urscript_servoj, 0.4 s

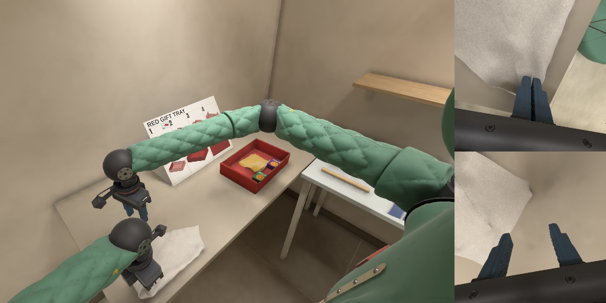R joints 89 3 -94 90 89 -86 -29, 684 267 110, 0 0 -100, 89 45 0, 51. L joints 83 73 -98 139 -103 82 -8, 497 313 48, -1 0 -100, -97 -26 0, 2. Torso joints 621. Base. Camera 150 326 701, 64 -50 -58, -60 -80 3
servoj([1.5561, 0.0522, -1.6384, 1.5722, 1.5477, -1.4982, -0.5146]) # right
rq_move(137) # right
servoj([1.4480, 1.2683, -1.7147, 2.4219, -1.7989, 1.4317, -0.1384]) # left
rq_move(251) # left
set_torso([0.621])
set_base([0.000, 0.000, 0.0000])

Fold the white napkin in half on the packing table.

servoj([1.5412, 0.0460, -1.6546, 1.5620, 1.5315, -1.4746, -0.8360]) # right
servoj([1.4423, 1.2668, -1.7186, 2.4196, -1.8069, 1.4266, -0.1386]) # left
rq_move(248) # left
set_torso([0.625])
